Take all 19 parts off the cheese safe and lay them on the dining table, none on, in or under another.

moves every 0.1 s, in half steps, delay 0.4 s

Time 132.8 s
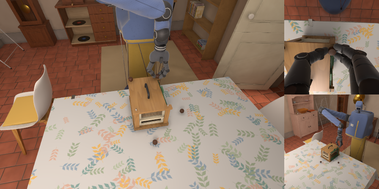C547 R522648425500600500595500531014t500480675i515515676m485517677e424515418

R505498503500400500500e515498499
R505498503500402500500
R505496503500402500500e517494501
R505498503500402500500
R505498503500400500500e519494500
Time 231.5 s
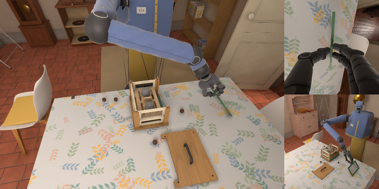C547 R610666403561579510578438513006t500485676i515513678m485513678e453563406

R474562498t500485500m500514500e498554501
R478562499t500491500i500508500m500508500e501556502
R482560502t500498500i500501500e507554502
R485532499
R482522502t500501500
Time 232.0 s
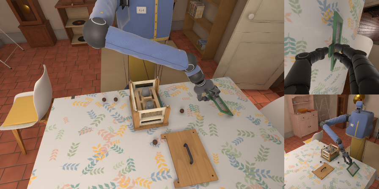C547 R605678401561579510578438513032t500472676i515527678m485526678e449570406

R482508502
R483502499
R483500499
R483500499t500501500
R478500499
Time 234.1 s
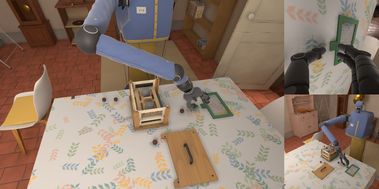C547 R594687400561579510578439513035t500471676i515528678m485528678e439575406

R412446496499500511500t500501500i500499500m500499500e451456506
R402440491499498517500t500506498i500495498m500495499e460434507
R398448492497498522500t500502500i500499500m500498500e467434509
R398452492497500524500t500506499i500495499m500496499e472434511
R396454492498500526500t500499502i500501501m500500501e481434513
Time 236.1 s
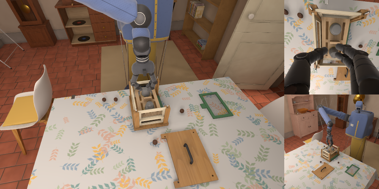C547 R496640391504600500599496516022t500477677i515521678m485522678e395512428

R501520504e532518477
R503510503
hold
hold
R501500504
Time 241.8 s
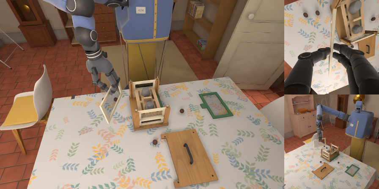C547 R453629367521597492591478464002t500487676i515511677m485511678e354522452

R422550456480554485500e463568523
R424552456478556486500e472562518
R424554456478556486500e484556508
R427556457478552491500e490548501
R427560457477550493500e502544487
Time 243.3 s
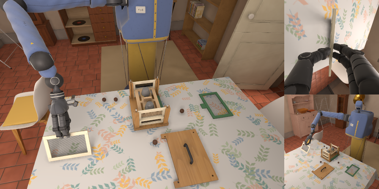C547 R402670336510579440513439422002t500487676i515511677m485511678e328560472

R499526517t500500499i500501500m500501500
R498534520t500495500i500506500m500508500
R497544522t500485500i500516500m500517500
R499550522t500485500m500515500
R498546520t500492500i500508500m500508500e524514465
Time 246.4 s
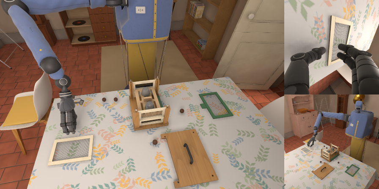C547 R402679351511579439514438422045t500466676i515533678m485533678e322565481

R593462551520452508500m500501500e547462425
R595462551520450510500e558460413
R596464552521448512500e563456410
R597464552520448515500e573454402
R600466553520448515500e589452392
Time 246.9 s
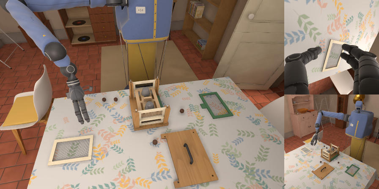C547 R427666365524587456543450425061t500457676i515541678m485541678e325558476

R600468553518448517500e598450389
R600468553515448518500e607448391
R602470552513448519500e616446392
R602472554511448520500e627446394
R602472554509448522500
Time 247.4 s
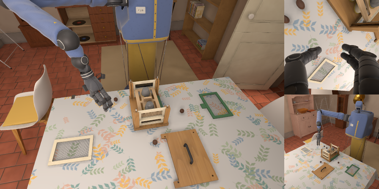C547 R452657378526595482579468448061t500457676i515541678m485541678e340546459

R603474556508450523500
R606474558505450522500e651454410
R603478556503454520500e655454421
R601480557501462516500e646466432
R596484554502472512500e633480445
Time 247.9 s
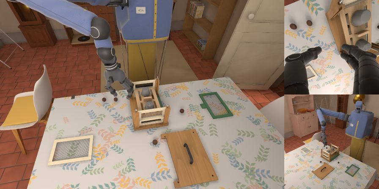C547 R478650393512599498599488488061t500457676i515541678m485541678e367530437

R582492549501482508500
R563502536501492504500
R535514522500496500500
R513524508
R501520504
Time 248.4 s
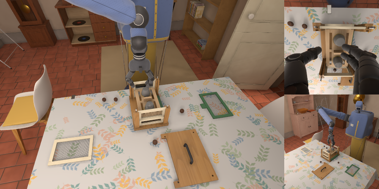C547 R501646406500600499599500515061t500457676i515541678m485541678e399518424

R501510502
hold
hold
hold
hold
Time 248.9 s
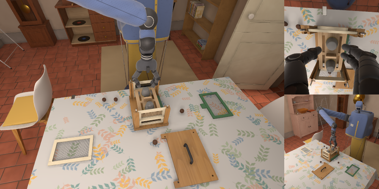C547 R504650407500600500599500516061t500457676i515541678m485541678e403520421

hold
hold
R501502504
hold
R503502503
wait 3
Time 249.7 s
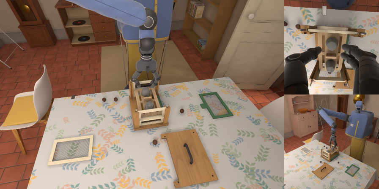C547 R504650407500600500599500516061t500457676i515541678m485541678e403521421

R501520504
R501540504t500504500i500496500m500496500e523536480
R503554503t500505500m500495500
R503556503i500496500m500495500
R502550506t500505500i500496500m500495500
R501538504500500500500t500505500i500496500m500495500
R501520504t500505500i500496500m500495500
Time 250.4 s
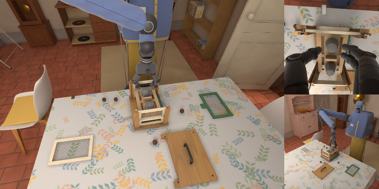C547 R504659407500600500599500516054t500461676i515538678m485537678e405524419

Rt500505500i500496500m500495500
Rt500499500i500496500m500495500
Rt500501500i500499500m500499500
Rt500505499i500498499m500498499
Rt500509498i500496499m500496499
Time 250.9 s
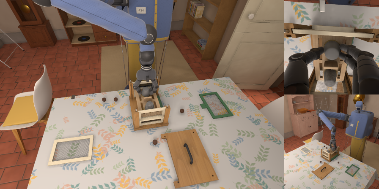C547 R504665407500600500599500516043t500467677i515533678m485531678e406530417

R503498501t500510498i500495499m500494499
R503488503i500493499m500493499
R503476503m500493498e514494497
R501464504t500509498m500492498
R501460504
R501472504
hold
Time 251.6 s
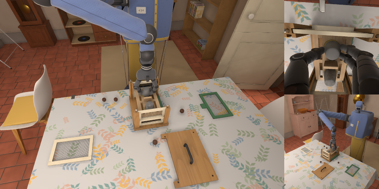C547 R504663407500600500599500516041t500468676i515532678m485530678e406528418

R503500503
hold
hold
hold
R496482499
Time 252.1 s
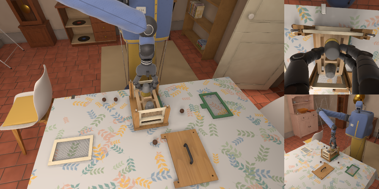C547 R504657407500600500599500516040t500468677i515532678m485530678e405525419

R485466492
R463470477
R442490465e463510510
R424514456e454526509
R421530453e460536505
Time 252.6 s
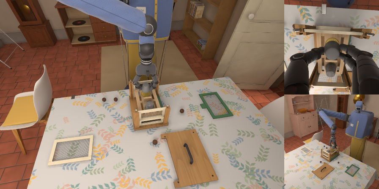C547 R502653406500600500599500516040t500468677i515532678m485530678e403523421

R421542453e465542501
R423548454e472546499
R426552455e476548497
R429556456e483552493
R431560458e487552492
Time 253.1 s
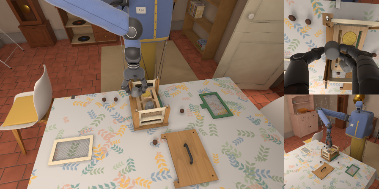C547 R482659393500600501599500516040t500468677i515532678m485530678e387526426

R434566461e482570491
R439572463e484588489
R446572470
R464564480
R483552493
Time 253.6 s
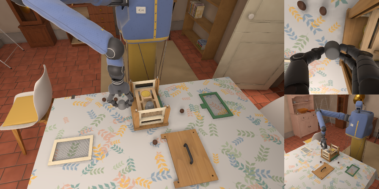C547 R463675381500600501599500516040t500468677i515532678m485530678e376537429

R496540499
R501528502t500507498i500494499m500495499
R503514503t500502500i500498500m500498500
R501504504t500499500i500501500m500501500
Rt500498500i500502500m500502500
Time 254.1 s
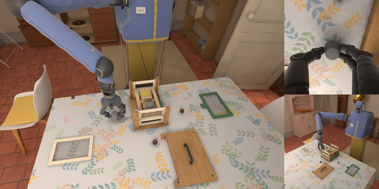C547 R456689377500600500599500516040t500468677i515532678m485530678e372549429

Rt500497500i500504500m500504500
Rt500496500i500504500m500504500
Rt500491500i500508500m500510500
Rt500493500i500505500m500507500
hold
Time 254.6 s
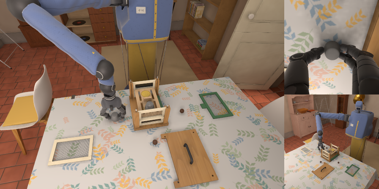C547 R456691377500600500599500516046t500466677i515534678m485533678e372550429

hold
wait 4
R501476504
R503452503
R511428503e524472490
R522420503e534462487
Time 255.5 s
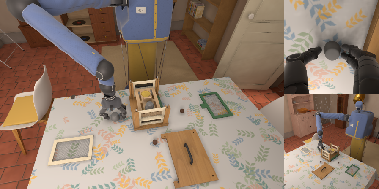C547 R456691377500600500599500516061t500458677i515540678m485541678e373550429

R545418502
R565426504
R581430503
R585438503
R588442504e589482458
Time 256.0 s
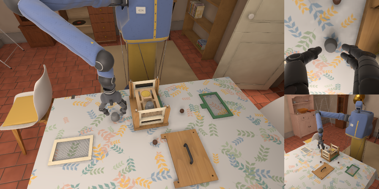C547 R460673377500600499599500516061t500458677i515540678m485541678e373540430

R590444506e594478460
R592448505e597484461
R594452504e599490463
R594456504e595496464
R590464506e596500466
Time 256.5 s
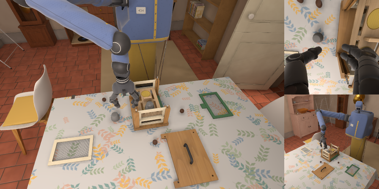C547 R480658377500600500599500516061t500458677i515540678m485541678e389530424

R576482506e587510469
R556496503e571516474
R528512503
R509522503
R501520504
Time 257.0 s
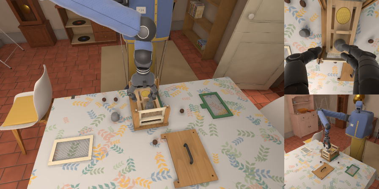C547 R504647378500600500599500516061t500458677i515540678m485541678e407525419

R501510502
hold
hold
hold
R503520503
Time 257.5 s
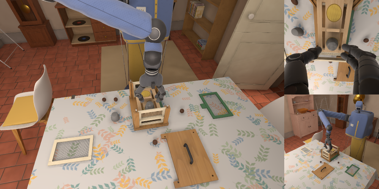C547 R509650378500600500599500516061t500458677i515540678m485541678e411527417

R503540503t500504500i500496500m500495500
R503556503t500505500i500495500
R503558501500502500500t500505500i500495500m500495500e533550478
R503550503t500505500i500495500m500495500
R501536504t500505500i500495500m500494500
R501520504t500505500i500495500m500494500
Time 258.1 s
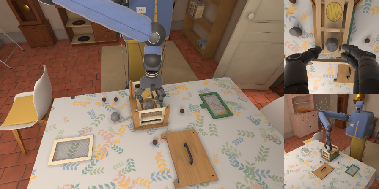C547 R509657378500600500599500516055t500461677i515538678m485538678e412531415

Rt500506500i500495500m500494500
Rt500501500i500500499m500494500
Rt500503499i500498499m500498499
Rt500506498i500495499m500496498
Rt500510497i500493499m500494498
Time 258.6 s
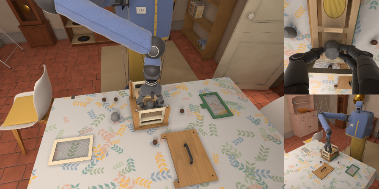C547 R509665377500600500599500515042t500467677i515532678m485530679e413536414

R501498504i500492498m500493498
R501488504
R503476503
R503464503i500493499
R503460503
R503472501
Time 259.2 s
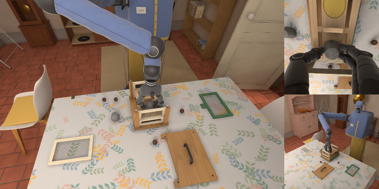C547 R509664377500600500599500515041t500468676i515532678m485530678e412535414

R501490502
hold
hold
R508478504e531500492
R516454503
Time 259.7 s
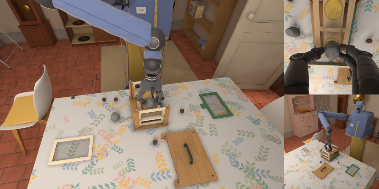C547 R509657377500600500599500516041t500468676i515532678m485530678e412532415

R538432500
R558426497
R578432495e595476489
R590446493e620460494
R601466492e630472492
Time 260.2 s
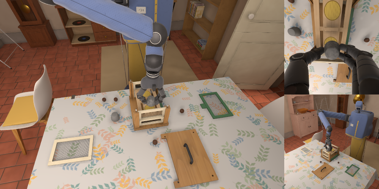C547 R514647377500600500599500516041t500468676i515532678m485530678e414527416

R605482492e630502486
R601512494e624536480
R596536491e620552479
R584560493
R571574497
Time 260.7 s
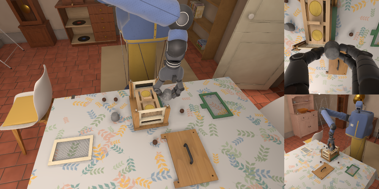C547 R539637374500600501599500515041t500468676i515532678m485530678e438516416

R554590499497498499500
R542598499
R530604501
R520604502
R511606503
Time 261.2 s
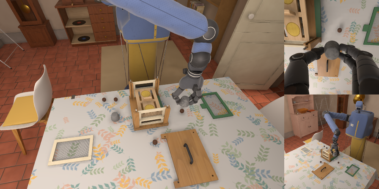C547 R558653372499600501599501516041t500468676i515532678m485530678e460527412

R505604503
R499586503
R497566503
R497544503
R497532505t500507499i500494499m500495499
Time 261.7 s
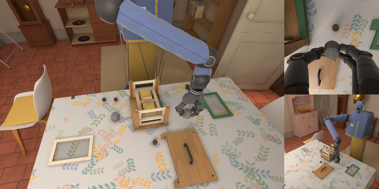C547 R564682372499600501599500516041t500468676i515532678m485530678e469547409

R497516503t500502500i500498500m500498500
Rt500499500i500501500m500501500
Rt500498500i500502500m500502500
Rt500497500i500503500m500503500
Rt500496500i500504500m500504500
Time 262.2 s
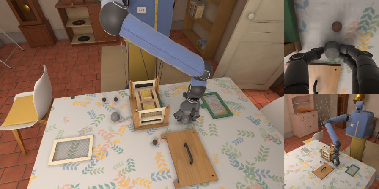C547 R564690372500600500599500516042t500467677i515532678m485530678e469554408

Rt500492500i500509500m500510500
Ri500506500m500508500
Rt500496500
hold
hold
